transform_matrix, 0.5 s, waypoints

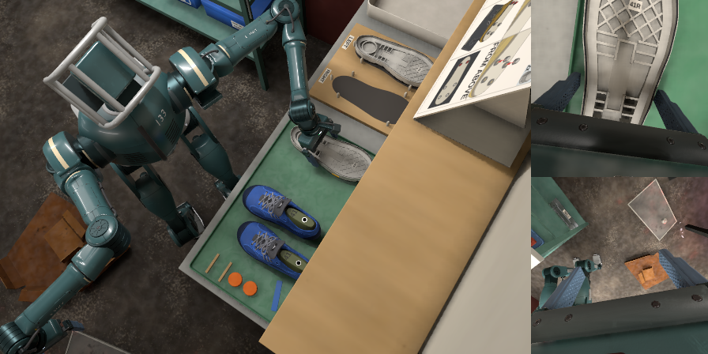R 429 -497 236, 0 0 -100, 0 -100 0, 110. L 368 428 39, 33 12 -94, 34 -94 0, 108. Base. Camera 864 58 1515, -34 10 -93, 58 80 -12
right matrix: 1.000 0.001 0.001 0.429 0.001 -1.000 0.000 -0.497 0.001 0.000 -1.000 0.236; gripper: 0.110
left matrix: 0.880 0.342 0.331 0.368 0.320 -0.940 0.120 0.428 0.352 0.001 -0.936 0.039; gripper: 0.108
base: 0.000 0.000 0.000

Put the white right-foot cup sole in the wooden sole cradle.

left matrix: 0.880 0.342 0.331 0.367 0.320 -0.940 0.119 0.428 0.352 0.001 -0.936 0.026
